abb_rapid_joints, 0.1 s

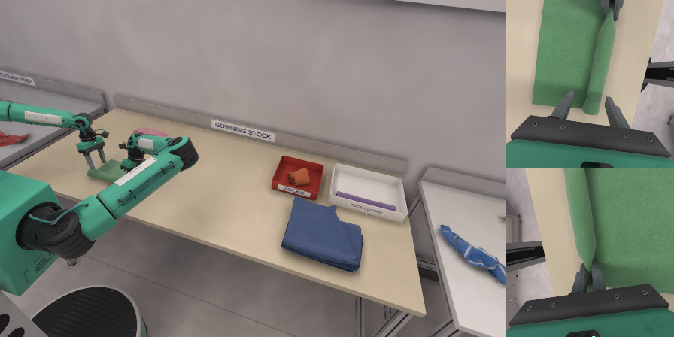R joints 103 26 -116 95 -51 69 -32, 525 -58 30, -37 23 -90, 92 -2 -39, 10. L joints 106 36 -111 101 -63 71 -34, 552 121 68, -19 -21 -96, -98 3 18, 61. Torso joints 530. Base. Camera -243 -822 901, 76 17 -62, 27 -96 7
T_ROB_R: MoveAbsJ [103.4,26.2,-115.9,95.1,-51.4,68.9,-31.9], vmax, fine, tool0;
T_ROB_R: g_MoveTo 9.6;
T_ROB_L: MoveAbsJ [105.8,36.1,-111.2,100.6,-63.2,71.2,-34.5], vmax, fine, tool0;
T_ROB_L: g_MoveTo 60.5;
Set_torso [529.5];
Set_base [0.0,0.0,0.0];

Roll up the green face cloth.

T_ROB_R: MoveAbsJ [102.0,25.1,-115.9,91.1,-46.4,73.0,-34.7], vmax, fine, tool0;
T_ROB_R: g_MoveTo 6.9;
T_ROB_L: MoveAbsJ [108.3,37.5,-113.1,105.4,-69.1,65.6,-31.4], vmax, fine, tool0;
